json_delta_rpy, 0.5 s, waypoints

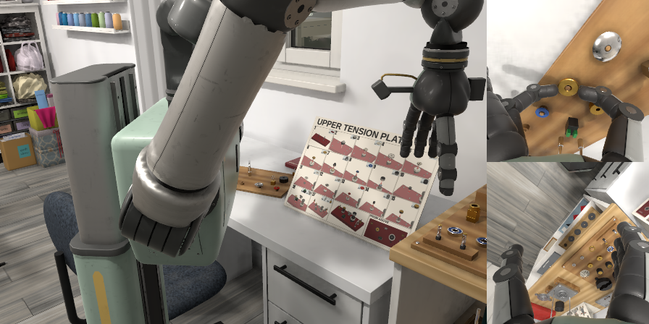R 467 -131 376, 0 0 -100, 0 100 0, 126, tips 0 -75 145, 23 74 147, 0 74 147, -23 74 147. L -49 661 19, 0 0 -100, -23 97 0, 25, tips 0 22 129, 23 -101 130, 0 -20 130, -23 -100 132. Base. Camera 261 -788 629, -12 93 -35, 99 11 -4

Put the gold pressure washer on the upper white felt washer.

{"right": {"position": {"x": -0.1, "y": 0.0, "z": 0.0}, "rotation": {"roll": 0.0, "pitch": -0.1, "yaw": 0.0}}, "left": {"position": {"x": 0.0, "y": 0.1, "z": 0.0}, "grip": 0.15, "thumb": {"thumb_x": 0.0, "thumb_y": -2.5, "thumb_z": 0.1}, "index": {"index_x": 0.0, "index_y": 0.4, "index_z": 0.1}, "middle": {"middle_x": 0.0, "middle_y": 4.6, "middle_z": -0.9}, "ring": {"ring_x": 0.0, "ring_y": -1.8, "ring_z": -1.7}}}
